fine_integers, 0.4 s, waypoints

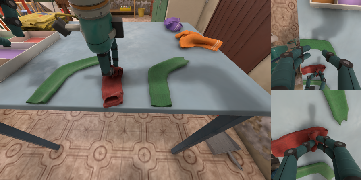R 428 71 40, 27 1 -96, 96 2 27, 2, tips 0 -10 143, 12 9 145, -12 8 145. L 410 272 138, 1 0 -100, 100 -3 1, 30, tips 0 24 146, 12 -23 147, -12 -22 147. Base. Head 0 49. Camera 186 0 213, 66 0 -75, 0 -100 0
42823,7053,4005,20590,20962,3042,156,0,-1030,14332,1152,884,14532,-1151,788,14496,40965,27234,13810,22520,21857,102,2984,0,2441,14569,1152,-2267,14684,-1151,-2239,14692,0,0,0,-17,8517

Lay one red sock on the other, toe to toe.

42674,7066,3436,19895,21333,3209,0,0,-759,14231,1152,712,14396,-1151,561,14408,40963,27234,13809,22519,21858,102,3022,0,2414,14533,1151,-2307,14703,-1152,-2258,14683,2,7,0,-17,8526
